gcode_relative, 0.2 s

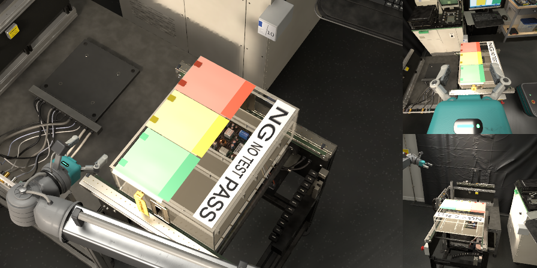R 1094 43 1349, -1 -96 -29, -100 1 -1, 70. Camera 519 395 2530, 29 -38 -88, -82 -56 -3

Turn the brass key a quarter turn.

G91 G1 X0.5 Y0.2 Z-19.3
